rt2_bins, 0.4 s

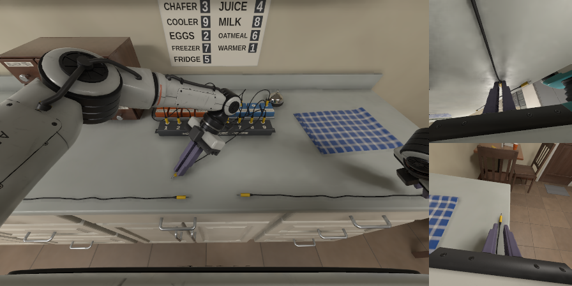R 316 -579 48, 0 -70 -71, -100 1 0, 17. L 396 111 17, -43 57 -70, -80 -60 0, 9. Base. Head 0 50. Camera 147 -1 450, 64 0 -77, 0 -100 0

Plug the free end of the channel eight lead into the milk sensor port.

0 128 128 128 128 128 128 222 124 127 146 123 125 128 255 128 128 128 128 128
